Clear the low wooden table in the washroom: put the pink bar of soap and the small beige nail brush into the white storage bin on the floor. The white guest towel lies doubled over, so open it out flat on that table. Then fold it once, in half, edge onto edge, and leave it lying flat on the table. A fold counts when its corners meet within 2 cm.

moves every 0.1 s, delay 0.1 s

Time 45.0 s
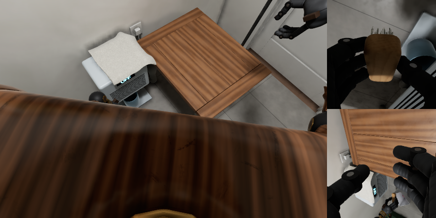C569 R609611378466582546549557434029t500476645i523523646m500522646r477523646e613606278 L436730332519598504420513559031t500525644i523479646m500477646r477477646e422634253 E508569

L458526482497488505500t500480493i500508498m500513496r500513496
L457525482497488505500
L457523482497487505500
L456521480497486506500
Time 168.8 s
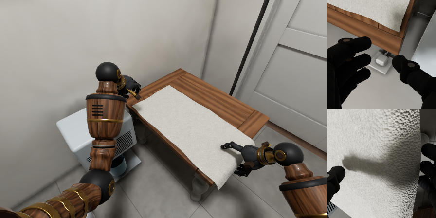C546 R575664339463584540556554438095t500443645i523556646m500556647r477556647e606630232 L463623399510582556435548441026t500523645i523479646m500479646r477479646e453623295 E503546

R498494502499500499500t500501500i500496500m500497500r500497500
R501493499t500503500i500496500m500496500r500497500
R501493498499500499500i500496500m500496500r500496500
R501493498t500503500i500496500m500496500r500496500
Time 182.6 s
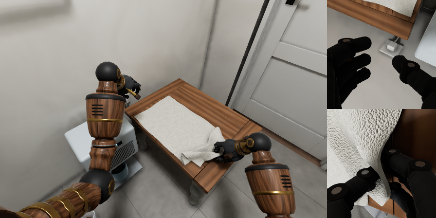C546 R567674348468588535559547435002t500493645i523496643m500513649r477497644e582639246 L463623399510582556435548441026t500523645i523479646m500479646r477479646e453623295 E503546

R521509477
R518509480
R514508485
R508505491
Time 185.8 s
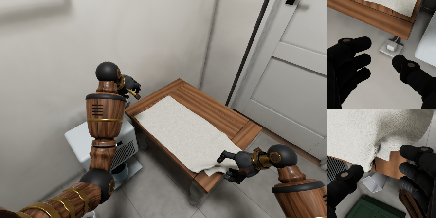C546 R564664329455586524558549435045t500468645i523531647m500530647r477530647e602633230 L463623399510582556435548441026t500523645i523479646m500479646r477479646e453623295 E503546

R461506508495496503500
R468508507496497503500
R478510505
R487511503
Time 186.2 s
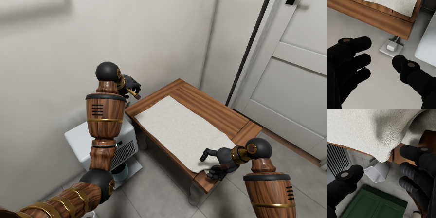C546 R548667332450585517559548435045t500468645i523531647m500530647r477530647e579641239 L463623399510582556435548441026t500523645i523479646m500479646r477479646e454623295 E503546

R495507502
hold
R500500500500500500500
hold
R501501499
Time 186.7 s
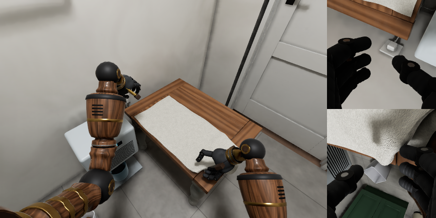C546 R545670332450585517559548435045t500468645i523531647m500530647r477530647e574641240 L462623399510582556435548441026t500523645i523479646m500479646r477479646e453623295 E503546

R503506496
R504511494
R502513495
R501511497
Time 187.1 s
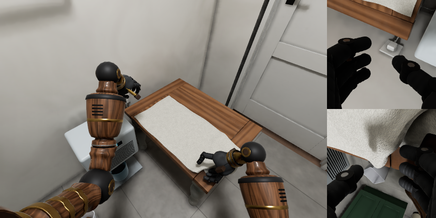C546 R547673331450585516559548435045t500468645i523531647m500530647r477530647e575641238 L462623399510582556435548441026t500523645i523479646m500479646r477479646e453623295 E503546

R500508499
R500505499
R499502494
R498501489
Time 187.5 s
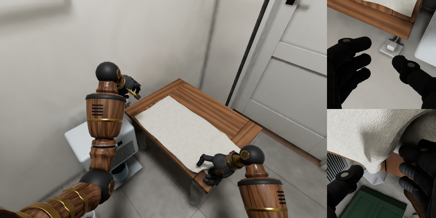C546 R547676330450585517559548435045t500468645i523530646m500530647r477530647e575641236 L463623399510582556435548441026t500523645i523479646m500479646r477479646e453623295 E503546

R497501484
R496500480i500503501
R495500479i500504501
R495500480i500505501
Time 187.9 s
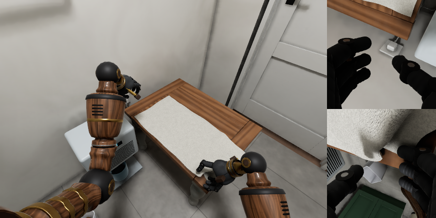C546 R545676323450585517559548435045t500468645i523528646m500530647r477530647e575641230 L463623399510582556435548441026t500523645i523479646m500479646r477479646e453623295 E503546

R497500483
R498500487i500505501
R499501493i500505501
R499501497i500506501
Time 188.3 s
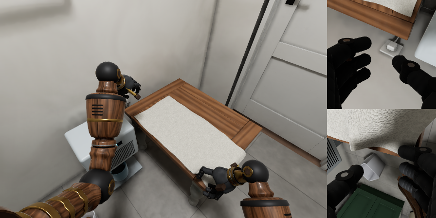C546 R544676316450585517559548435045t500468645i523529646m500530647r477530647e574641222 L463623399510582556435548441026t500523645i523479646m500479646r477479646e453623295 E503546

hold
hold
Ri500506501
hold
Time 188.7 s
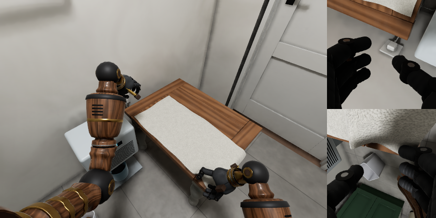C546 R544676316450585517559548435045t500468645i523529646m500530647r477530647e574641221 L463623399510582556435548441026t500523645i523479646m500479646r477479646e453623295 E503546

hold
Ri500507501
R500498501
R500493502
R498491505
R494492511i500501500
R492497515i500496500
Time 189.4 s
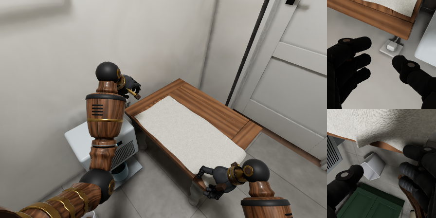C546 R544674316450585517559548435045t500468645i523535647m500530647r477530647e574641223 L463623399510582556435548441026t500523645i523479646m500479646r477479646e453623295 E503546

R494505512i500495499
R497509506
R499507502
R501504498
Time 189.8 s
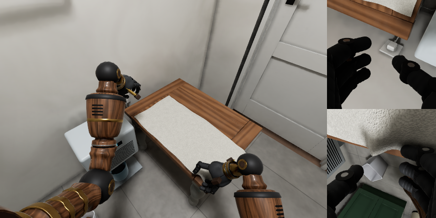C546 R541675321450585516559548435045t500468645i523532647m500530647r477530647e569642228 L463623399510582556435548441026t500523645i523479646m500479646r477479646e453623295 E503546

R504502493
R506501489
R508501488i500503501
R508501489i500504501
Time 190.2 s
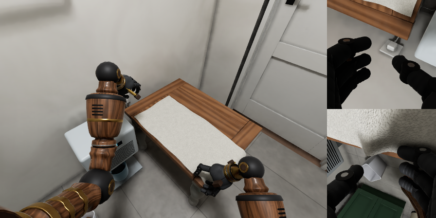C546 R543676319450585517559548435045t500468645i523528646m500530647r477530647e571642225 L463623399510582556435548441026t500523645i523479646m500479646r477479646e453623295 E503546

R504500494
R501500498i500505502
Ri500506502
Ri500506502
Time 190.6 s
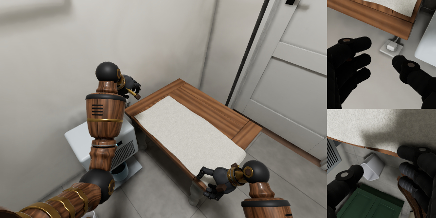C546 R545676316450585517559548435045t500468645i523528646m500530647r477530647e575641222 L463623399510582556435548441026t500523645i523479646m500479646r477479646e453623295 E503546

R500499500i500507501 L500498499
R500494500e501493500 L500493500e502493499
R500486500i500507501e501484500 L500485500e502484499
R500478500i500503500e501479500 L501477500e502478500
R500474499i500498500e502479501 L500474499e502477502
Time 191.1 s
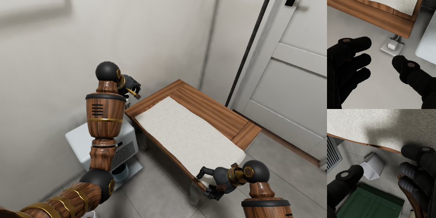C546 R545676316450585517559548435045t500468645i523533647m500530647r477530647e575641222 L462622399510582556435548441026t500523645i523479646m500479646r477479646e453623295 E503546

R500475500i500496499e502480501 L500475500e501478502
R500479500e501480501 L500479500e501480500
R500481500e500480500 L500481500e501480499
R500486500e499480499 L500486500e501482497
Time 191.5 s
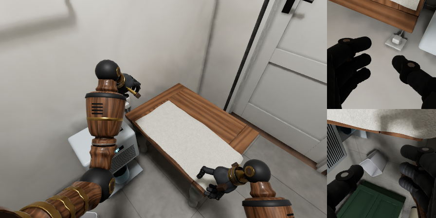C546 R545675316450585517559548435045t500468645i523531647m500530647r477530647e576641222 L463621399510582556435548441026t500523645i523479646m500479646r477479646e454622296 E503546

Re499488499 L500493500e501490497
hold
R499499500
hold
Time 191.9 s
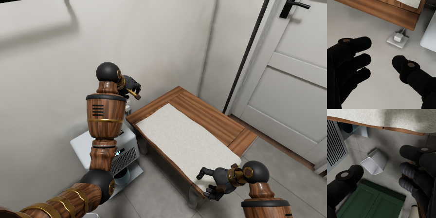C546 R545677316450585517559548435045t500468645i523531647m500530647r477530647e575641222 L463623399510582556435548441026t500523645i523479646m500479646r477479646e454623295 E503546

hold
R512502504503501500500t500496500i500504500m500504500r500505500
R524506509506503499500t500488500i500512500m500513500r500513500
R533508512508504498500t500487500i500513500m500513500r500513500
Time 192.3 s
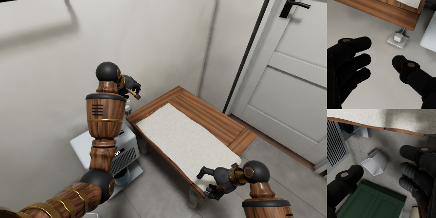C546 R545676317450585517559548435045t500468645i523531647m500530647r477530647e578640222 L463623399510582556435548441026t500523645i523479646m500479646r477479646e454623295 E503546

R538509515509505498500
R541510516510506498500
R541512515510506498500
R538516514511505499500
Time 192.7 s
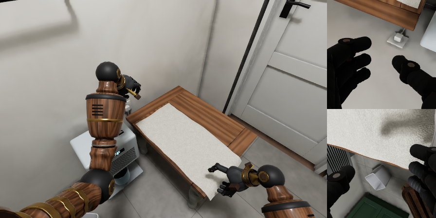C546 R563681324454583533556555438070t500456645i523543647m500543647r477543647e595635219 L463623399510582556435548441026t500523645i523479646m500479646r477479646e454623295 E503546

R534521512511505500500
R527528508509504501500
R520534505506501503500
R512534504505500504500
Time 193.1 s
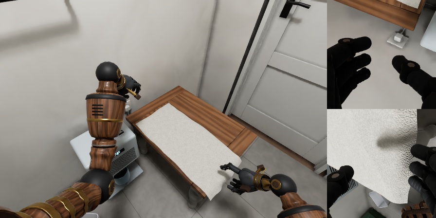C546 R578690329457577547552564443071t500455645i523544647m500543647r477543647e604630217 L463623399510582556435548441026t500523645i523479646m500479646r477479646e453623295 E503546

R505531505505501504500 L500500500
R496521510
R489510515501500501500
R487504516
